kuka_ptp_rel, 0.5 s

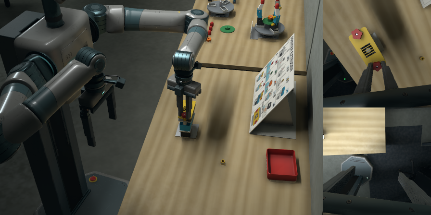R joints 114 63 -83 130 -62 104 -108, 396 -300 363, 0 0 -100, 0 -100 0, 128. L joints 82 31 -84 115 84 -95 162, 518 109 138, 0 -1 -100, 98 -20 0, 25. Torso joints 759. Base. Camera 1051 -1221 1333, -34 70 -63, 92 40 -5

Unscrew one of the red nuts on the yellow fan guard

L: PTP_REL {A1 -0.03, A2 0.03, A3 0.05, A4 0.01, A5 0.02, A6 0.02, A7 -0.03}
L: GRIP(40.1)
